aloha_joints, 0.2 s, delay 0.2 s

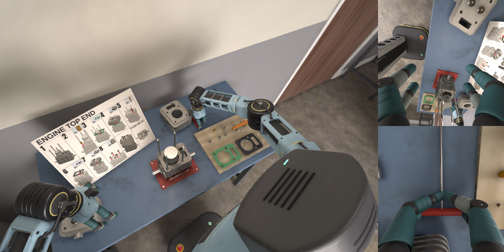R joints 70 28 -94 47 -100 71 31, 583 -289 8, -1 -11 -99, -99 15 0, 0, tips 19 -1 127, 19 8 128, -19 43 131, -19 -41 131. L joints 92 85 -78 129 -74 91 53, 363 274 282, 3 -20 -98, 99 14 0, 82, tips 19 49 131, 19 -49 131, -19 -49 131, -19 49 131. Torso joints 730. Base. Camera 135 154 923, 41 -35 -84, -58 -81 6
[1.603, 1.480, -1.358, 2.244, -1.292, 1.597, 0.929, 0.74, 0.019, 0.049, 0.131, 0.019, -0.049, 0.131, -0.019, -0.049, 0.131, -0.019, 0.049, 0.131, 1.228, 0.482, -1.646, 0.818, -1.744, 1.244, 0.544, 0.00, 0.019, -0.001, 0.127, 0.019, 0.008, 0.128, -0.019, 0.043, 0.131, -0.019, -0.041, 0.131, 0.730, 0.000, 0.000, 0.000]

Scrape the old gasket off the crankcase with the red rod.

[1.604, 1.482, -1.357, 2.247, -1.291, 1.597, 0.930, 0.74, 0.019, 0.050, 0.131, 0.019, -0.049, 0.131, -0.019, -0.049, 0.131, -0.019, 0.049, 0.131, 1.373, 0.659, -1.623, 1.130, -1.735, 1.410, 0.649, 0.00, 0.019, 0.029, 0.101, 0.019, -0.035, 0.084, -0.019, -0.024, 0.094, -0.019, 0.024, 0.093, 0.730, 0.000, 0.000, 0.000]
